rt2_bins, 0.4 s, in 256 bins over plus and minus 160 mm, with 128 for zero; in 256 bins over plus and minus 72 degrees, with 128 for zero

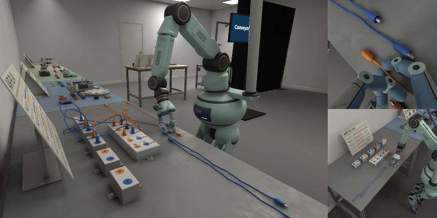R 386 138 10, 0 56 -83, 1 -83 -56, 14, tips 0 28 103, 9 3 141, -6 3 141. Base. Camera 904 837 390, -53 -80 -30, -83 55 1

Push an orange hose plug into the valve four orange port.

0 128 128 134 130 128 129 170 128 128 128 133 138 130 119 134 130 128 128 128
